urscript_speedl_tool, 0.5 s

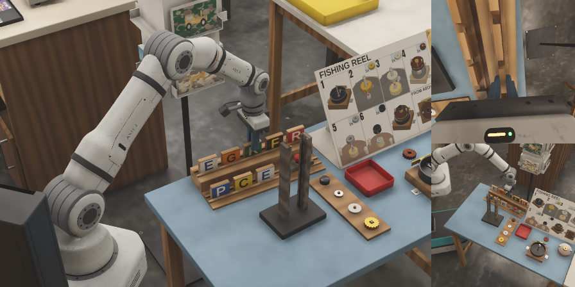R 64 1310 1628, 0 100 -1, -43 0 90, 12. Base. Camera 2177, -2 63 78, 100 3 0

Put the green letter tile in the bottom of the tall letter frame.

speedl(in_tool([0.001, -0.034, -0.114, 0.01, 0.00, -0.05]), a=5)
rq_move(255)
set_base([0.000, 0.000, 0.000])
